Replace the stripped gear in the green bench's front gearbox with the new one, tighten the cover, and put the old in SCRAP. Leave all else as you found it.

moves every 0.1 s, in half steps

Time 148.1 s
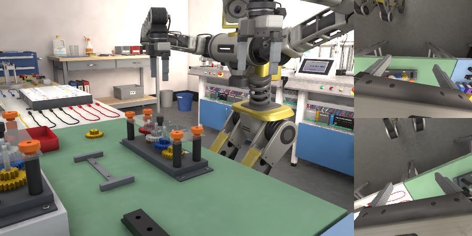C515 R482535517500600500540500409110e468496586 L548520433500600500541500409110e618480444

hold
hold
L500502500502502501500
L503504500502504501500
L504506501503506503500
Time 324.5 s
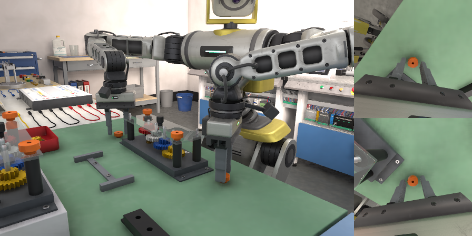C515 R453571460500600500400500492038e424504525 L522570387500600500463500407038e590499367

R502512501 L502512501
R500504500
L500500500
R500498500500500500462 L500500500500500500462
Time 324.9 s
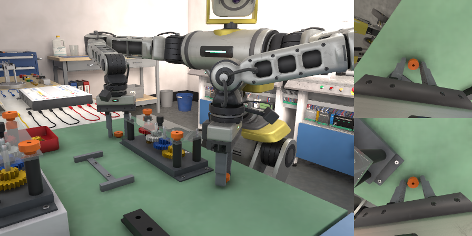C515 R453572461500600500400500492038e424504525 L522572387500600500463500407038e590500367

hold
R500500500
hold
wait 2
R500486500500482500500 L500488500500488500500
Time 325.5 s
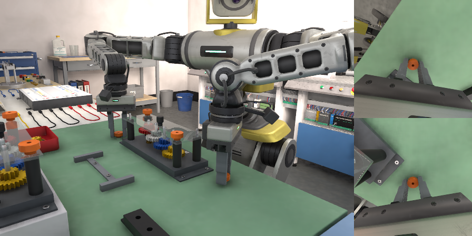C515 R453572461500600500400500492026e424504525 L522572387500600500463500407026e590500367

R500472500500460500500e500480506 L500474500500474500500
R500464500500432500500 L501464498500448500500
R500462500500410500500 L500462500500424500500
R501460498500398500500 L499460502501414498500e503480503
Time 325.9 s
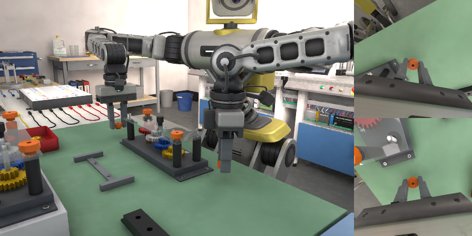C515 R453564460500600500421500439026e424501526 L522564387500600500507500400026e591498368

R504458495500396500500 L496458505500412500500e497478503
R507458488500396500500 L491458511500410500500e493476502
R511460481500396500500 L487460518502410501500e483472504
R516460474500396500500 L482460524503410500500
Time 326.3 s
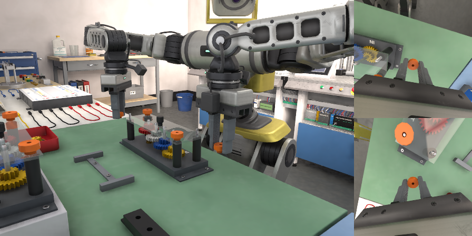C515 R455555457500600500487500401026e424497523 L520555390500600500567500426026e589492368

R522460471500396500500 L478458529501410498500
R524460465500396500500e502480457 L474458533500410500500
R525464464500394500500e506480450 L473462538500410500500
R525470464500396500500e506488450 L475470536502412501500
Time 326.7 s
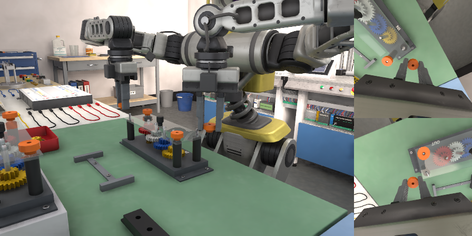C515 R460546450500600500561500421026e425493514 L515546398500600500599500484026e582486369

R524480465500396500500e505496454 L474480533502412501500
R521492468500396500500e505502457 L477492530500410500500
R518502476500396500500e503510466 L481502526500410500500
R513508482500402500500e502510476 L486508520502418501500
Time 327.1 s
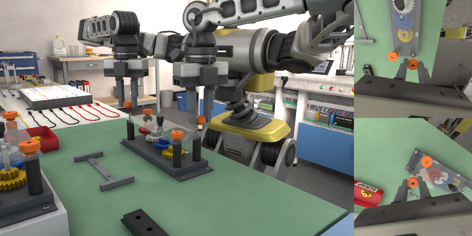C515 R464545444500600500599500486026e425494505 L510545404500600500588500548026e574480371

R510510485500414500500 L491510514502430501500
R506506492500448500500 L496506507500456500500
hold
R500500500
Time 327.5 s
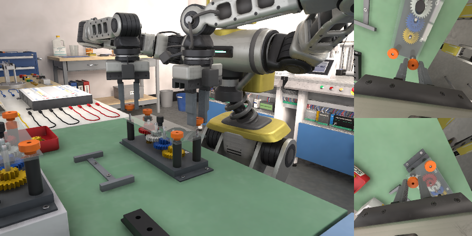C515 R465546443500600500599500517026e426495502 L509546405500600500572500569026e572478372

hold
R500502500500498500500 L498502499
R500512500500490500500 L498514499
R500524500500482500500 L500524500500502500500
R500524500 L500522500
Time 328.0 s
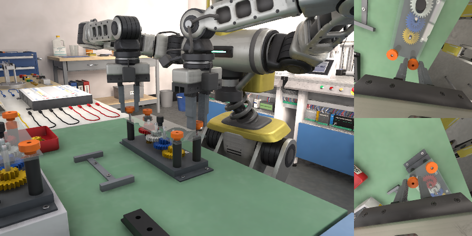C515 R465549442500600500597500524026e425497502 L509549405500600500573500569026e572480372

R500516500500496500500 L500514500
R500508500 L500508500
R500502500 Le502494501
hold
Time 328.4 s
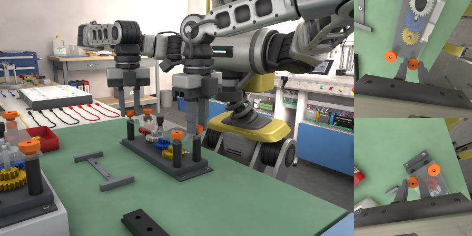C515 R465551443500600500597500526026e425498502 L509551405500600500573500569026e571480372

hold
R500502500500544500500 L500502500500546500500
R500502500500590500500 L498502499500592500500
R500502500500608500500e502488501 L498502499500610500500e501516493
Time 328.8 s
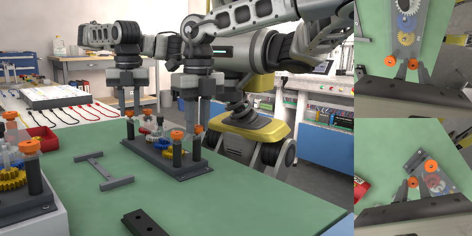C515 R465551443500600500600500494026e425498502 L509551405500600500591500541026e571482371

R500502500500608500500 L498502499500610500500
R500502500500608500500 L498502499500612500500
R500502500500608500500 L498502499500612500500
R500502500500608500500e502488501 L498502499500612500500e501512496
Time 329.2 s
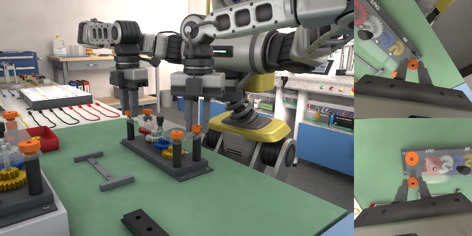C515 R465551443500600500565500424026e425496503 L509551405500600500592500461026e571485370

R500502500500608500500 L498502499500610500500
R500502500500608500500 L498502499500610500500
R500502500500608500500e502488501 L498502499500612500500e501514496
R500502500500608500500 L498502499499612502500
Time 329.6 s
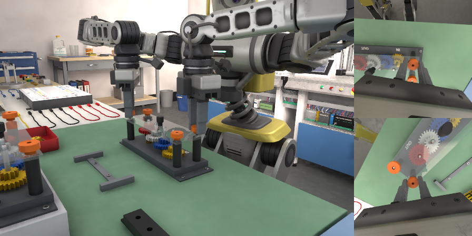C515 R465551443500600500490500401026e426493503 L509551405500600501534501406026e571488369

R500502500500608500500 L498502499499610502500
R500502500500608500500 L498502499500610500500e500510497
R500502500500608500500e504482501 L498502499499612502500
R500502500500608500500 L498502499499612502500
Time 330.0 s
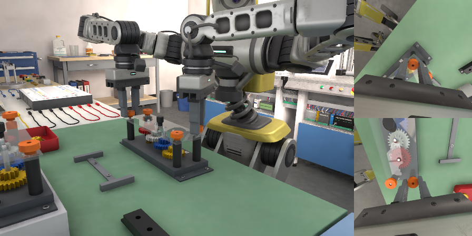C515 R465551442500600500421500439026e427490503 L509551405500600501454501411026e571490368

R500502500500608500500 L498502499499610502500
R500502500500608500500 L498502499499610502500
R500502500500606500500 L498502499499612502500e498508499
R500502500500606500500 L498502499499612502500
